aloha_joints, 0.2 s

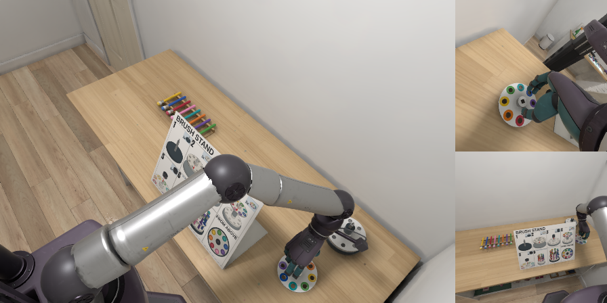R joints 11 73 -20 53 4 89 153, 534 -229 896, 0 0 -100, -100 -6 0, 42, tips 15 18 125, 24 75 125, 6 75 125, -10 40 66, -21 39 60. Torso joints 780. Base. Camera 169 -339 1836, 39 48 -79, 78 -63 0
[0.186, 1.280, -0.349, 0.926, 0.067, 1.556, 2.667, 0.44, 0.015, 0.018, 0.125, 0.024, 0.075, 0.125, 0.006, 0.075, 0.125, -0.010, 0.040, 0.066, -0.021, 0.039, 0.060, 0.780, 0.000, 0.000, 0.000]

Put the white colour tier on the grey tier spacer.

[0.187, 1.286, -0.349, 0.920, 0.070, 1.559, 2.673, 0.44, 0.015, 0.018, 0.125, 0.024, 0.076, 0.125, 0.006, 0.076, 0.125, -0.010, 0.040, 0.066, -0.021, 0.039, 0.059, 0.780, 0.000, 0.000, 0.000]
